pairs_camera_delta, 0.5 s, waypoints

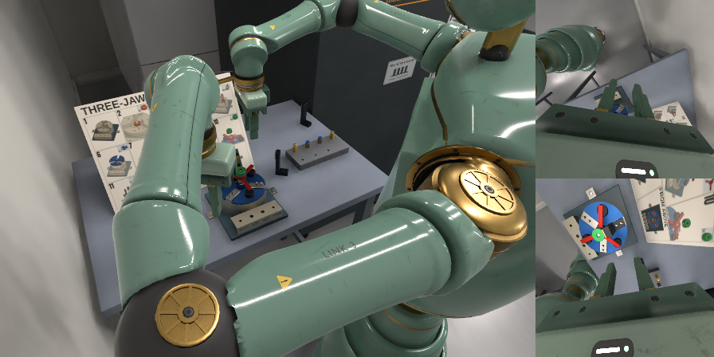R -42 -124 856, 0 74 67, -34 -63 70, 32. L -104 47 559, 1 75 66, -98 -11 14, 28. Base. Camera 685, 0 -75 -67

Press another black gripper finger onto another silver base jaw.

R: position x=+34 y=-10 z=+34 rotation rx=-0.3 ry=-40.5 rz=-37.0 | L: position x=+0 y=+0 z=+0 | base forward=+0 left=+0 turn_left=+0.0
